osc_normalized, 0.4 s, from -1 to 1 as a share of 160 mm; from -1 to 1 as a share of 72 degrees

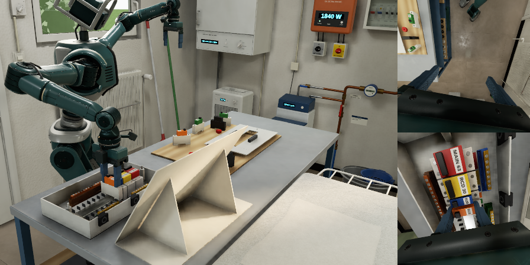R 161 -608 71, 0 0 -100, 74 -67 0, 44. L 447 343 392, 0 0 -100, -57 82 0, 110. Base. Camera 249 -1694 624, 16 93 -34, 99 -16 4

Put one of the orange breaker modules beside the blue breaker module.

[0.001, -0.002, -0.045, 0.000, 0.000, 0.000, 0.43, 0.000, 0.000, 0.000, 0.000, 0.000, 0.000, -1.00, 0.000, 0.000, 0.000]
